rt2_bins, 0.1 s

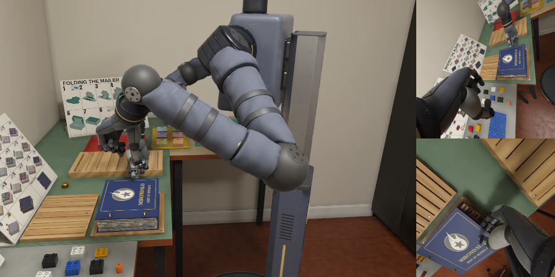R 413 113 78, -42 70 -57, 30 -49 -82, 18, tips 16 31 124, 24 65 125, 6 64 125, -10 40 65, -21 39 59. L 230 434 303, 0 0 -100, -88 48 0, 22, tips 16 -21 107, 17 -73 108, 6 -44 74, -10 -40 66, -21 -39 60. Base. Camera -174 1056 631, 30 -89 -35, -94 -33 2

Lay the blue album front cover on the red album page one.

0 130 123 130 122 125 127 211 128 128 128 128 127 128 128 128 128 128 128 128 128 128 128 128 128 128 128 128 128 197 128 128 128 128 128 128 128 128 128 128 128 128 128 128 128 128 128 128
